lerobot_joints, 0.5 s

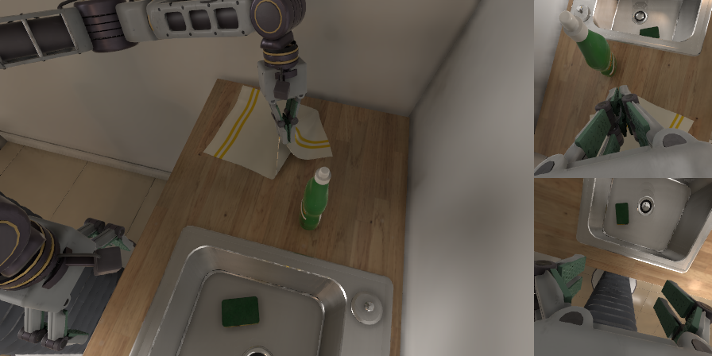R joints 100 19 -82 94 -80 100 -104, 507 33 1174, 0 0 -100, 0 -100 0, 112. L joints 70 53 -49 70 85 -94 -47, 695 423 1107, 19 -30 -94, -86 -50 -1, 2. Torso joints 395. Camera 754 14 1625, -11 48 -87, 97 25 2
{"right_j1.pos": 99.9, "right_j2.pos": 19.4, "right_j3.pos": -82.4, "right_j4.pos": 94.2, "right_j5.pos": -79.9, "right_j6.pos": 100.0, "right_j7.pos": -103.7, "right_grip.pos": 100, "left_j1.pos": 69.9, "left_j2.pos": 53.0, "left_j3.pos": -48.5, "left_j4.pos": 70.4, "left_j5.pos": 84.7, "left_j6.pos": -94.4, "left_j7.pos": -47.4, "left_grip.pos": 1, "t1.pos": 395.2}

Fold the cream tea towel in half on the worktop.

{"right_j1.pos": 99.9, "right_j2.pos": 19.4, "right_j3.pos": -82.4, "right_j4.pos": 94.2, "right_j5.pos": -79.9, "right_j6.pos": 100.0, "right_j7.pos": -103.7, "right_grip.pos": 100, "left_j1.pos": 66.4, "left_j2.pos": 56.5, "left_j3.pos": -47.6, "left_j4.pos": 74.6, "left_j5.pos": 89.6, "left_j6.pos": -98.8, "left_j7.pos": -64.9, "left_grip.pos": 0, "t1.pos": 395.2}
